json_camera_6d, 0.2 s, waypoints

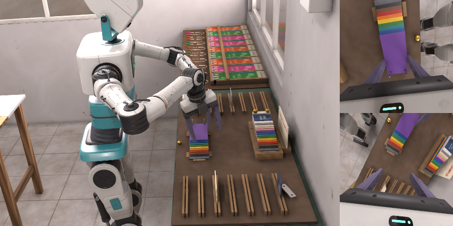R 142 74 1681, 25 78 57, 91 -39 15, 100. L 132 69 1992, 7 89 46, -100 4 7, 79. Base. Camera 1039, -7 -89 -46
{"right": {"position": [0.142, 0.074, 1.681], "rotation": [-0.339, -0.484, 0.807, 0.908, -0.393, 0.146], "gripper": 0.100}, "left": {"position": [0.132, 0.069, 1.992], "rotation": [-0.045, 0.463, -0.885, -0.996, 0.042, 0.073], "gripper": 0.079}, "base": [0.000, 0.000, 0.000]}

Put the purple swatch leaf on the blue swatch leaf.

{"right": {"position": [0.142, 0.075, 1.681], "rotation": [-0.339, -0.484, 0.807, 0.908, -0.392, 0.146], "gripper": 0.100}, "left": {"position": [0.132, 0.069, 1.991], "rotation": [-0.046, 0.462, -0.886, -0.996, 0.042, 0.074], "gripper": 0.100}, "base": [0.000, 0.000, 0.000]}
